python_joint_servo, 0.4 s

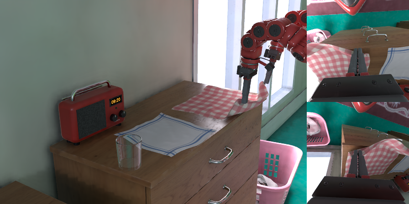R joints 84 6 31 31 96 -38 -2, 198 -490 941, 29 12 -95, 60 75 28, 2. L joints -27 13 -30 17 -49 -38 3, 381 -275 944, 6 -5 -100, 70 71 0, 1. Torso joints 776. Camera 962 1155 1504, -15 -93 -35, -99 16 -3
right.servo_j([1.466, 0.112, 0.540, 0.535, 1.669, -0.666, -0.027])
right.gripper.move(0.002)
left.servo_j([-0.475, 0.234, -0.528, 0.303, -0.861, -0.662, 0.048])
left.gripper.move(0.001)
torso.move(0.776)

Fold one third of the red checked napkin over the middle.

right.servo_j([0.917, 0.128, 0.559, 0.439, 1.296, -0.674, 0.048])
right.gripper.move(0.004)
left.servo_j([-0.467, 0.374, -0.365, 0.116, -0.339, -0.520, 0.340])
left.gripper.move(0.000)
